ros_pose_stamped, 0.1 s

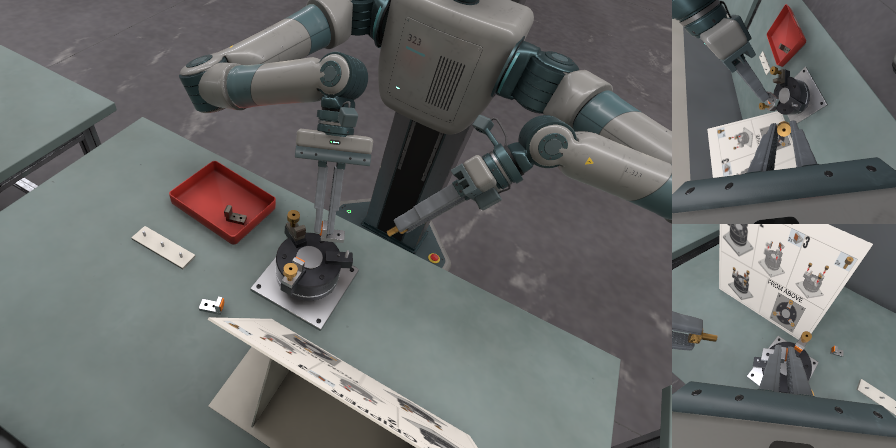R 616 25 192, 53 30 -79, 50 -87 0, 11. L 547 150 225, 50 -52 -69, -71 20 -67, 24. Base. Camera 1063 237 805, -58 -25 -77, -52 84 12
right_pose: {position: {x: 0.6160, y: 0.0253, z: 0.1915}, orientation: {x: -0.915, y: -0.245, z: -0.310, w: 0.081}}
right_gripper: {position: 0.0108}
left_pose: {position: {x: 0.5469, y: 0.1496, z: 0.2248}, orientation: {x: -0.502, y: 0.770, z: -0.387, w: 0.075}}
left_gripper: {position: 0.0239}
base: {forward: 0.0000, left: 0.0000, turn_left: 0.000}

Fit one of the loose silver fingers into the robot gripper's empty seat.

right_pose: {position: {x: 0.6009, y: 0.0455, z: 0.1594}, orientation: {x: -0.908, y: -0.265, z: -0.313, w: 0.091}}
right_gripper: {position: 0.0001}
left_pose: {position: {x: 0.5473, y: 0.1492, z: 0.2248}, orientation: {x: -0.502, y: 0.770, z: -0.388, w: 0.075}}
left_gripper: {position: 0.0004}
base: {forward: 0.0000, left: -0.0001, turn_left: 0.000}
